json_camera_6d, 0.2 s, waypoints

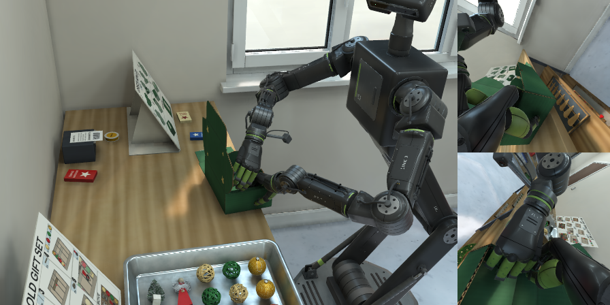R 40 101 1601, -42 83 38, 4 44 -90, 5, tips 15 37 125, 21 57 125, 4 56 125, -12 57 121, -27 60 109. L 88 155 1635, -48 72 50, 13 63 -77, 3, tips 15 -42 121, 24 -60 124, 4 -60 123, -12 -59 121, -28 -60 109. Base. Camera 1791, 2 -86 -51
{"right": {"position": [0.040, 0.101, 1.601], "rotation": [0.908, 0.360, 0.214, 0.040, 0.435, -0.899], "gripper": 0.005, "thumb": [0.015, 0.037, 0.125], "index": [0.021, 0.057, 0.125], "middle": [0.004, 0.056, 0.125], "ring": [-0.012, 0.057, 0.121], "little": [-0.027, 0.060, 0.109]}, "left": {"position": [0.088, 0.155, 1.635], "rotation": [0.866, 0.304, 0.397, 0.132, 0.626, -0.768], "gripper": 0.003, "thumb": [0.015, -0.042, 0.121], "index": [0.024, -0.060, 0.124], "middle": [0.004, -0.060, 0.123], "ring": [-0.012, -0.059, 0.121], "little": [-0.028, -0.060, 0.109]}, "base": [0.000, 0.000, 0.000]}

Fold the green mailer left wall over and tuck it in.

{"right": {"position": [0.038, 0.107, 1.609], "rotation": [0.910, 0.354, 0.216, 0.035, 0.454, -0.890], "gripper": 0.002, "thumb": [0.015, 0.037, 0.124], "index": [0.021, 0.052, 0.124], "middle": [0.004, 0.056, 0.125], "ring": [-0.012, 0.058, 0.122], "little": [-0.027, 0.060, 0.109]}, "left": {"position": [0.090, 0.160, 1.638], "rotation": [0.870, 0.302, 0.390, 0.129, 0.625, -0.770], "gripper": 0.000, "thumb": [0.018, -0.072, 0.104], "index": [0.020, -0.041, 0.116], "middle": [0.005, -0.052, 0.120], "ring": [-0.012, -0.056, 0.120], "little": [-0.028, -0.061, 0.109]}, "base": [0.000, 0.000, 0.000]}
